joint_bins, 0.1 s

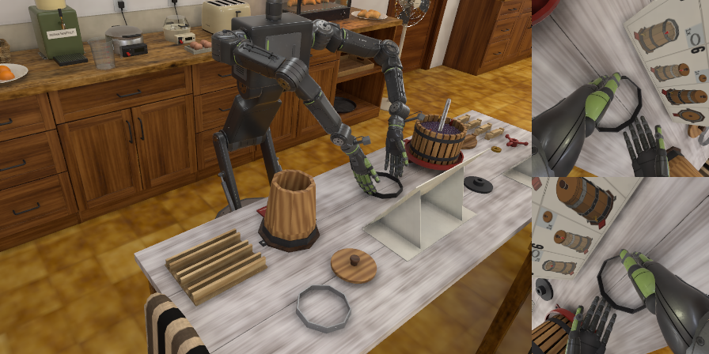R joints 90 -15 -148 66 -22 -2 -74, 509 202 843, 5 95 -30, 42 -29 -86, 31, tips 56 104 74, 27 143 96, 5 155 99, -18 147 94, -40 123 85. L joints 59 66 -94 91 113 -21 94, 499 264 849, 33 -91 -26, -30 -36 88, 31, tips 55 -104 74, 27 -144 97, 5 -156 99, -17 -147 95, -40 -123 85. Torso joints 467. Base. Camera 1431 -909 1679, -70 45 -55, 52 85 4

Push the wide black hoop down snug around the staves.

127 127 128 126 128 128 128 79 128 128 128 128 128 128 128 128 128 128 128 128 128 128 128 129 127 127 128 126 128 131 80 128 128 128 128 128 128 128 128 128 128 128 128 128 128 128 128 128 128 128
